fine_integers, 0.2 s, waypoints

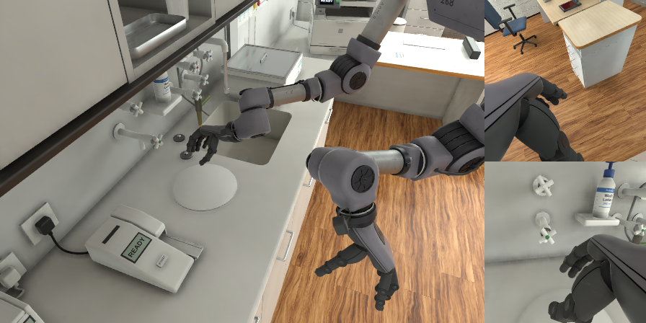R 641 -261 1045, 57 4 -82, 31 -93 18, 47, tips 15 17 124, 23 79 126, 5 80 125, -14 81 122, -35 81 109. L 473 292 1114, 37 5 -93, 74 -62 26, 96, tips 15 12 123, 26 -105 124, 5 -106 125, -16 -106 122, -40 -102 103. Base. Camera 763 520 1679, -25 -72 -65, -95 33 0
64106,-26102,104479,28769,5468,9126,4735,1535,1680,12422,2336,7871,12553,500,7958,12513,-1382,8099,12180,-3521,8107,10899,47322,29167,111423,26734,13018,5410,9600,1501,1198,12309,2592,-10542,12444,500,-10618,12530,-1612,-10640,12165,-3973,-10205,10317,0,0,0

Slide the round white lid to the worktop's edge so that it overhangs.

64041,-25977,103677,28774,5468,9123,5185,1536,1353,12391,2343,8038,12517,500,8048,12577,-1419,8107,12178,-3544,8132,10895,47319,29166,110622,26733,13017,5410,9600,1500,1195,12310,2592,-10540,12445,500,-10616,12531,-1612,-10642,12165,-3973,-10204,10317,-1,-2,-1
